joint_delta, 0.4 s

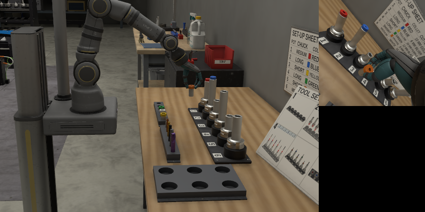R joints -6 5 -1 119 -3 19 4, 497 53 198, 0 0 -100, 100 6 0, 21, tips 13 21 105, 20 54 105, 5 55 105. Torso joints 573. Base. Camera 211 -1543 616, 9 95 -30, 100 -9 2

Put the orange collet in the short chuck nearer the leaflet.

R665591514344714583173485t501512497i499494498m500495498
